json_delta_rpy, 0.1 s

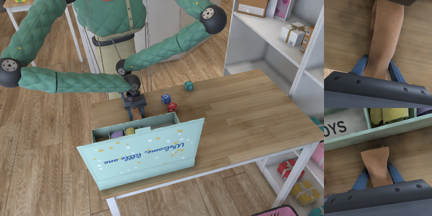R 559 -98 14, 10 -2 -99, -15 -99 0, 55. L 416 -87 15, 10 -1 -99, -15 -99 0, 58. Base. Camera 1492 -335 962, -67 28 -68, 42 91 -4

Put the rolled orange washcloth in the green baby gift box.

{"right": {"position": {"x": 0.4, "y": 0.7, "z": -0.3}, "rotation": {"roll": 0.0, "pitch": 0.0, "yaw": -0.3}, "grip": 0.42}, "left": {"position": {"x": 0.4, "y": 1.3, "z": 0.0}, "grip": 0.43}}
